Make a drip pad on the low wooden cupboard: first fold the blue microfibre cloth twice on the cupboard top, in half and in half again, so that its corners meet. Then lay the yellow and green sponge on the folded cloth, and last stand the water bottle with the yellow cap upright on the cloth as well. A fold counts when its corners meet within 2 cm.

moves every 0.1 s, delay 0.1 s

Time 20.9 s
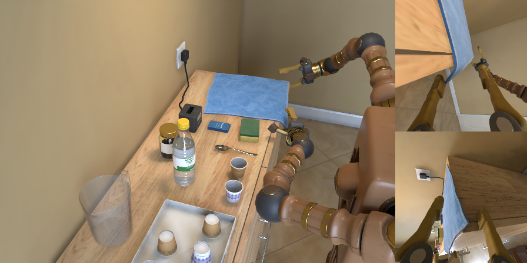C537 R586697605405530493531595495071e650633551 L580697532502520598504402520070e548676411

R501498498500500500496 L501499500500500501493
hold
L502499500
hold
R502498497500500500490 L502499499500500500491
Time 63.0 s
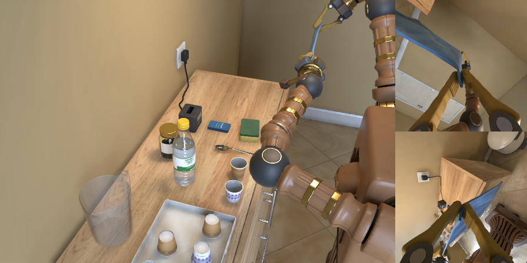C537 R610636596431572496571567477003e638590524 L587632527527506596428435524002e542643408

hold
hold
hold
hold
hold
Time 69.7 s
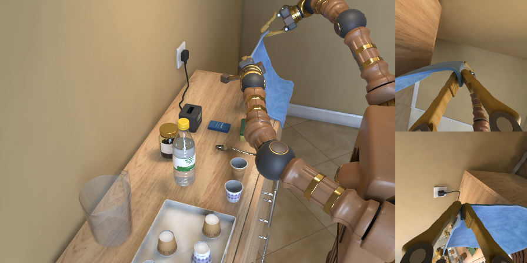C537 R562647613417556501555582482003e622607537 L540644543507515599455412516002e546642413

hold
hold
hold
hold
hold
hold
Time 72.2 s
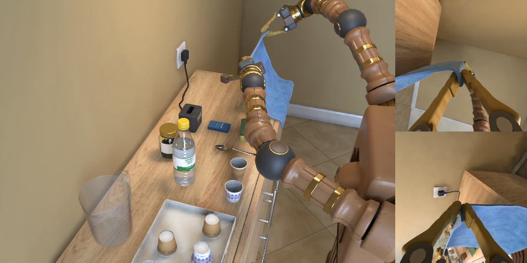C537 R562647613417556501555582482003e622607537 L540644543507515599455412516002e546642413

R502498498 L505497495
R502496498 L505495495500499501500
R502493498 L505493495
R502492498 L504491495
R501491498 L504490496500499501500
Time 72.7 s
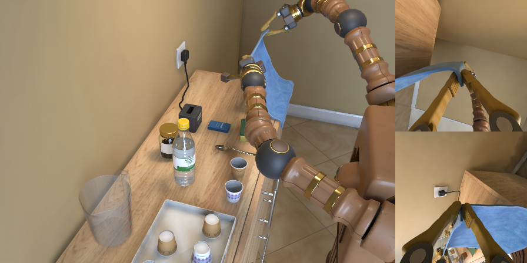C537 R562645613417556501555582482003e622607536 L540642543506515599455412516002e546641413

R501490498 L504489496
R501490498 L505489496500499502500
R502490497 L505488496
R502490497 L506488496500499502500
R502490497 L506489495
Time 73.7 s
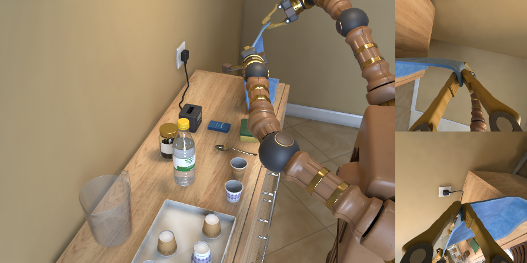C537 R562638612417556501555582482003e623606536 L540634543504514599457411515002e547636413

hold
hold
hold
hold
hold
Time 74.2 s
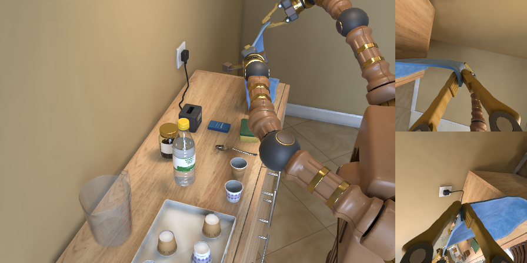C537 R562638612417556501555582482003e623606536 L540634543504515599458411515002e547635413

hold
hold
hold
hold
hold
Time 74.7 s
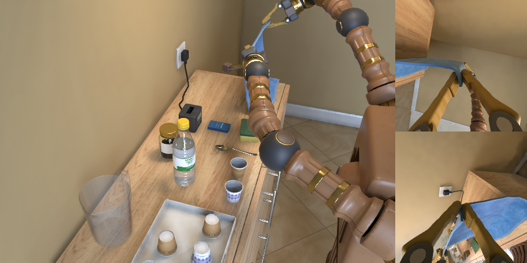C537 R562638612417556501555582482003e623606536 L540634543504515599458411515002e547635413

hold
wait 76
R501502498500500501500 L504502496500500501500
R500505498 L502505496
R498508499501500502500 L501508496501499502500
R497510499501500503500 L500510496501498503500
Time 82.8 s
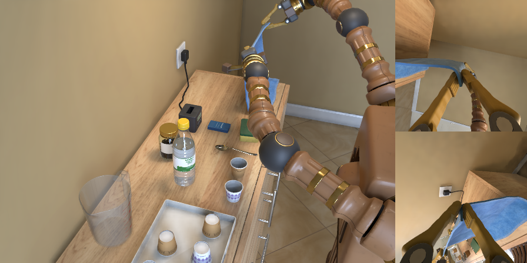C537 R561640613416555502554582482003e623607536 L540636543504515599459410515002e547636413

R497511500502500503500 L500513496501498503500
R497513500501500503500e487518507 L500514497501498503500
R497514500501500503500 L500517497501498504500
R497516500502500504500 L500518496501498504500
R497516500502500504500 L501519495500499505500
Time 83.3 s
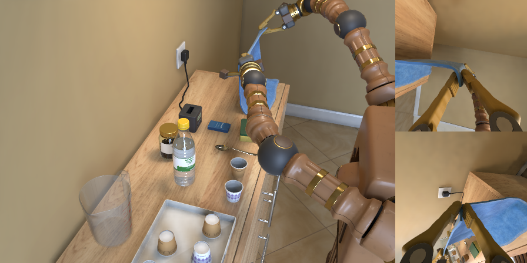C537 R559645613414551502550585484003e622609537 L537643544501513599463408513002e547639414

R498517500502500504500 L503519495500499504500
R498517500501500504500 L505519494500499505500
R499516499501500504500 L506517493501499505500
R500515499501500504500 L507516492500499505500e496516498
R500514499502500504500 L508517492500499505500e496518498
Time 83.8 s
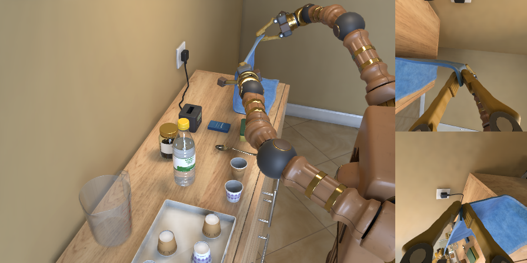C537 R557653614411546503545588485003e623611539 L536650544499513599469406512002e546642414

R500515499502500505500 L509518492500499505500
R500515499502500505500 L510518493500500506500
R501515499502500505500 L510518493500500506500
R501515499502500505500 L510519492499501507500
R501516499502500505500 L510520492499501507500
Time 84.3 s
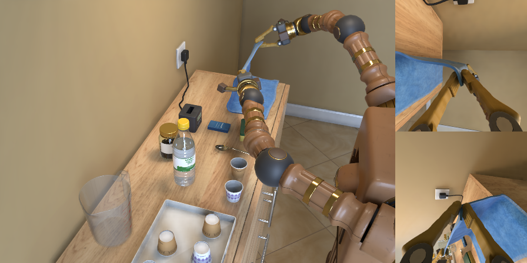C537 R557660615408538504538592488003e624614541 L536659544498514599478403513002e546649414

R501516499502500505500e491517508 L509519493499501508500
R501515498e490517507 L509518493499501507500
R501514498501500503500e490517507 L509517494499501507500
R503514498501500503500e492518506 L509518493499500506500
R504514498501500503500 L510517494499500506500
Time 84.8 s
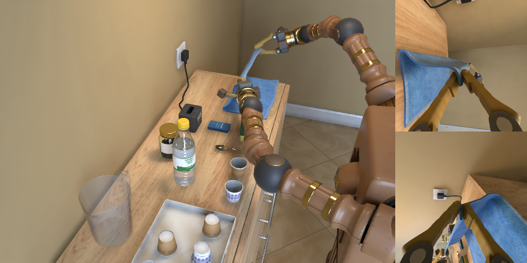C537 R556667615406534505533594490003e624617543 L536665544498515599487402514002e546654414

R505514497 L512518493499500505500
R505514496501500502500 L512517494499500505500
R505514496 L513517494499500505500
R505513496 L512515494499500505500
R505511497500500501500 L511513494499500504500
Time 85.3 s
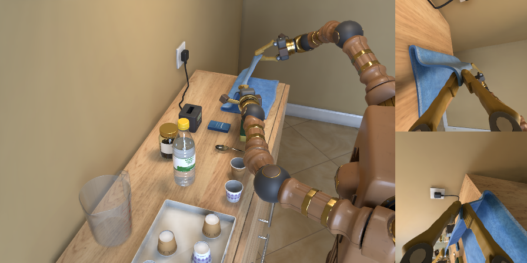C537 R558673614405531505530595491003e626620545 L538672544496515599495401515002e546663414

R505508497 L510510494
R504504498
hold
hold
hold
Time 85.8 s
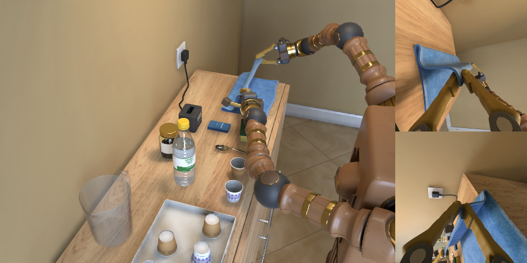C537 R559676614405530505530595490003e626621545 L539675543496516599497401516002e547666413

hold
hold
hold
hold
hold
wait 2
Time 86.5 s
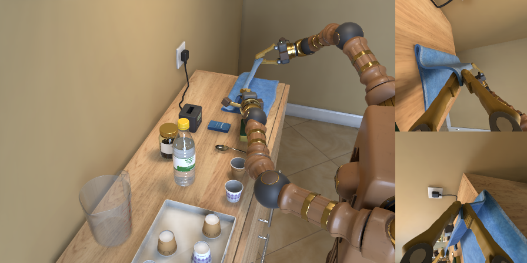C537 R559676614405530505530595490003e626621545 L539675543496516599497401516002e547666413

hold
hold
hold
hold
hold
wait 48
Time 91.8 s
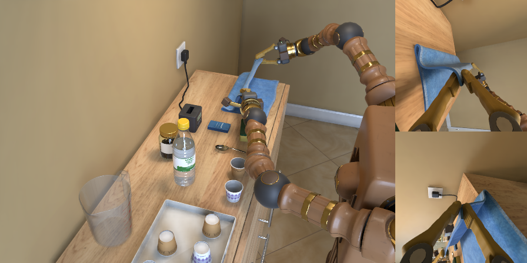C537 R559676614405530505530595490003e626621545 L539675543496516599497401516002e547666413

hold
hold
hold
hold
hold
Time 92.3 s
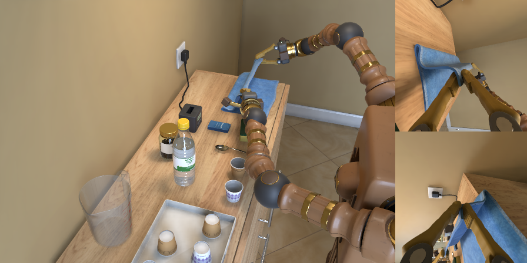C537 R559676614405530505530595490003e626621545 L539675543496516599497401516002e547666413

hold
hold
hold
hold
hold
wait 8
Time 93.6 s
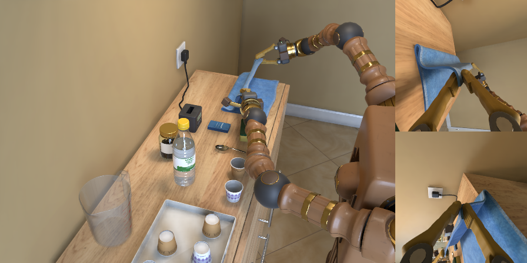C537 R559676614405530505530595490003e626621545 L539675543496516599497401516002e547666413

hold
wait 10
L507502496499501501500
R504500498 L509503496
R507502497 L511504495
R509504496 L514505494498500502500
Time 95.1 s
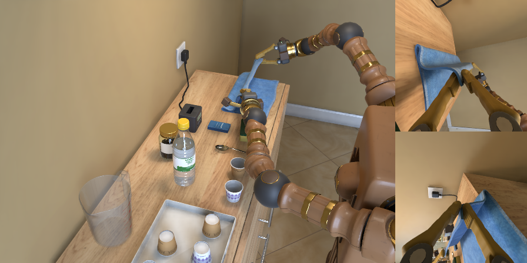C537 R559676614405530505530595490003e627621545 L539675543496516599497401516002e547666413

R511504495 L515507494497500502500
R512506495 L517509494496500502500
R514507495 L517509494496501502500
R515508495 L518509494496501503500e501504501
R515508495 L517509494496501503500e502505501
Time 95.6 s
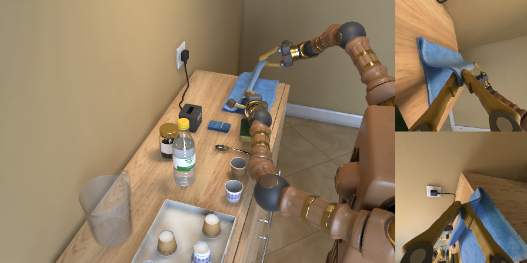C537 R564680612405530505530595490003e629621546 L544678542496521598501402521002e547669412

R514507495 L517508495497500503500e502504501
R513506496 L515507495497500503500e502500502
R512506496 L515508495497500503500e501499502
R512506497 L513507495496500503500e501499502
R513506496 L513508495496500503500e501499502
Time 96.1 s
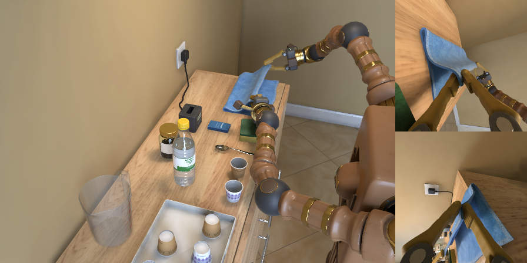C537 R569683611405530505530595491003e632621546 L549681541495525597505403525002e548672412

R513505496500500499500 L513507496496500503500
R512505496 L513508495496500503500
R512506497500500499500 L513507495496501503500
R512507497500500499500 L512507495496501503500
R511506497 L511506495497500503500
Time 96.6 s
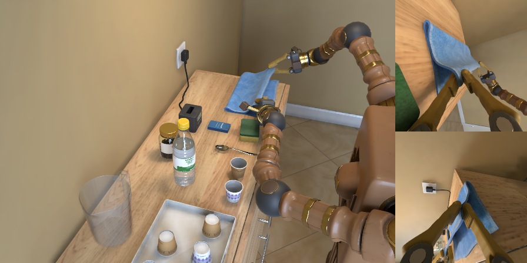C537 R574686610405531505531595490003e634622547 L554684539494530595509405530002e548672412

R510505496500500499500 L511505495497500503500
R509505496499500498500 L510505496497500502500
R507504497 L508504496498500502500
R505502498 L506503497498500502500
R504501498 L504502497
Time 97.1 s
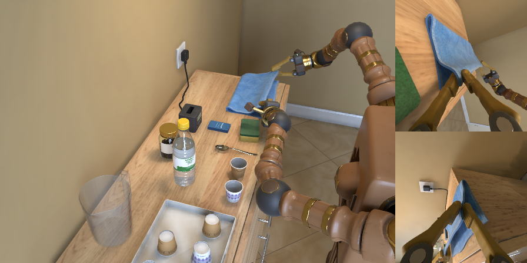C537 R577688609406533505532594490003e635622547 L556686538493532594512406533002e548673413

hold
hold
L502500498
hold
hold
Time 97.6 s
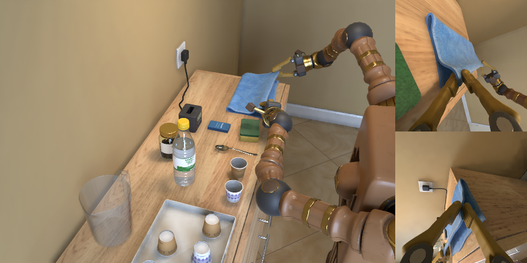C537 R577689609406533505533594489003e635622547 L557686538492533594513407534002e548672413

hold
hold
hold
hold
hold
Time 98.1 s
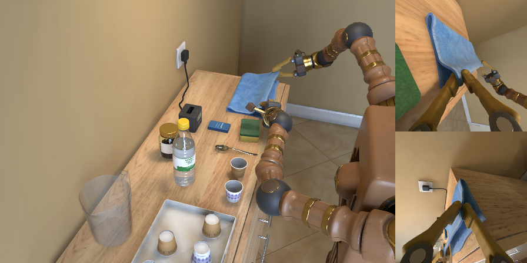C537 R577689609406533505533594489003e635622547 L557686538492533594512407534002e548673413

hold
hold
hold
R501498499500500500508 L502500498500500500514
R501497500500500500516 L502500498500500500516
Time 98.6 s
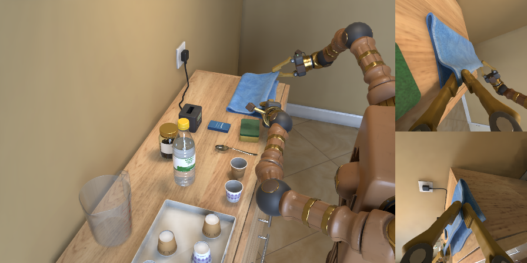C537 R577689609406533505533594489009e635622547 L557686538492533594512407534005e548673413

Re489506501 L502499498
R502497499 L503499498
R502498500 L503498497
R502498502 L503498495
R503498504 L502498493
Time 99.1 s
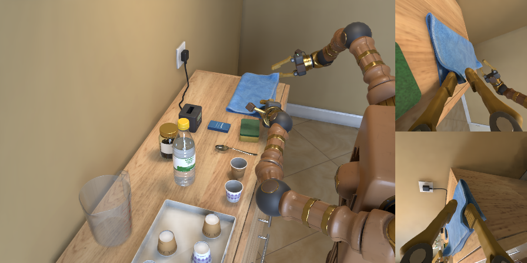C537 R577688609406533505533594489019e634622547 L557686538492533594512407534018e548672412

R504498506500500500504 L502498491
R505499508 L503497489
R505499509 L503497488500500500504
R505499510 L503497486
R505498510 L504497486
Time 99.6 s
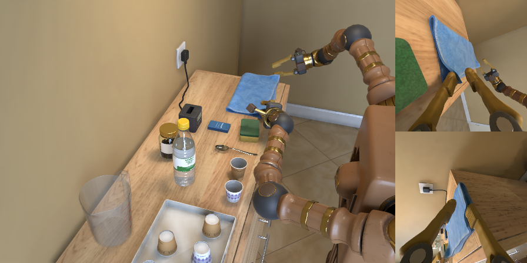C537 R578688613406533505533594489023e635626549 L557685534492533594512407534022e545673409

R505498510 L504497486e492504490
R505498509 L505497486e493503491
R506499509501500500503 L505496486e493502490
R505498509 L506493485e493499490
R506499510500500500495 L507492485500501500503e493499490
